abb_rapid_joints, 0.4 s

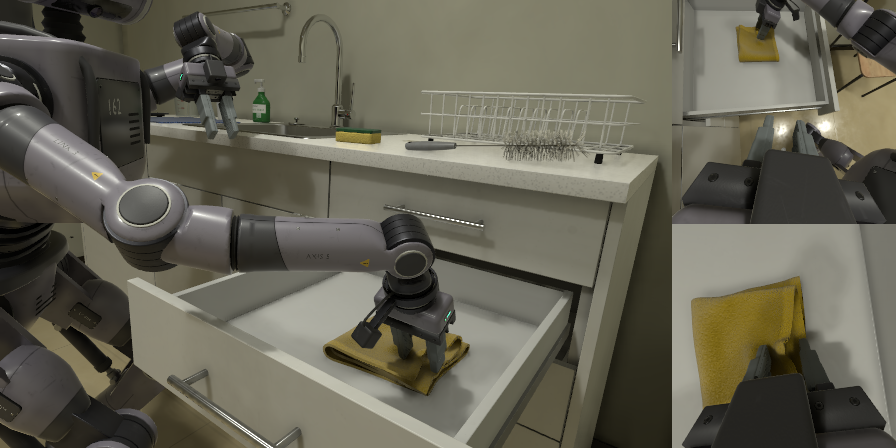R joints 59 27 -39 40 66 -72 -49, 639 -318 651, 29 33 -90, 72 -69 -2, 41. L joints 113 21 -83 122 92 -66 47, 327 -47 943, 29 -50 -82, -86 -50 0, 28. Torso joints 202. Camera 432 -877 998, 13 96 -26, 99 -12 5
T_ROB_R: MoveAbsJ [59.2,27.0,-38.8,39.7,66.3,-72.1,-48.9], vmax, fine, tool0;
T_ROB_R: g_MoveTo 40.6;
T_ROB_L: MoveAbsJ [113.3,21.4,-82.7,121.7,91.9,-66.2,47.2], vmax, fine, tool0;
T_ROB_L: g_MoveTo 28.2;
Set_torso [201.9];

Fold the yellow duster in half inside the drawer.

T_ROB_R: MoveAbsJ [59.2,27.4,-38.8,40.8,66.2,-72.7,-48.1], vmax, fine, tool0;
T_ROB_R: g_MoveTo 41.6;
